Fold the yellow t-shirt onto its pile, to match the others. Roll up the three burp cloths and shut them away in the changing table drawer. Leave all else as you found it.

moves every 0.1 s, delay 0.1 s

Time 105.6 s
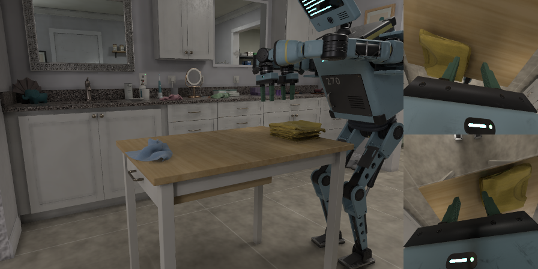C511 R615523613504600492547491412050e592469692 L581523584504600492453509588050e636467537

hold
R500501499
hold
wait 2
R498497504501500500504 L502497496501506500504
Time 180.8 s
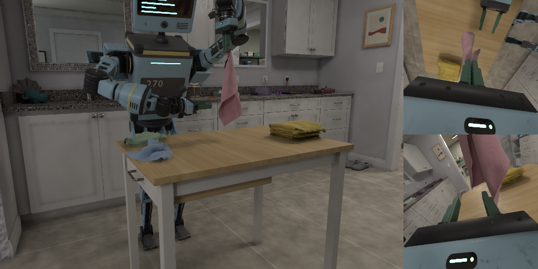C511 R508525567588500548546524415050e388498544 L529467561500600500452500588003e550436632

R503501502
R508501505500500500494
R513502507
R515502508500500500497
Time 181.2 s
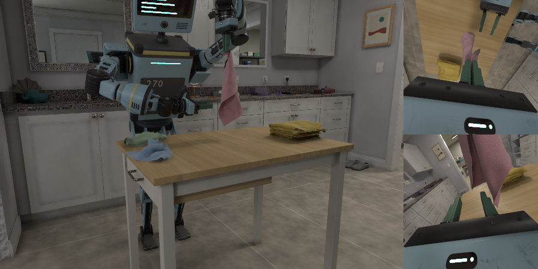C511 R512525569588500548547524415044e391499544 L529467561500600500452500588003e550436632

R517502509
R518502510500500500497
R517502510
R516502509
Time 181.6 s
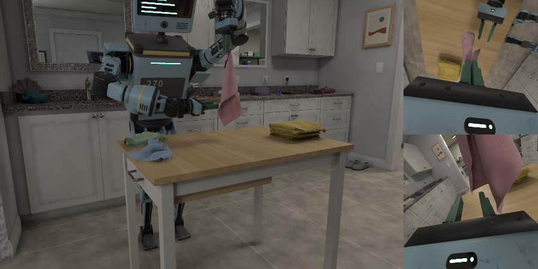C511 R519526574588500548547524415038e398501546 L529467561500600500452500588003e550436632

R515501507e515501504
R514500507e514500504
R514500507e513501504
R514501508500501500503e513503504
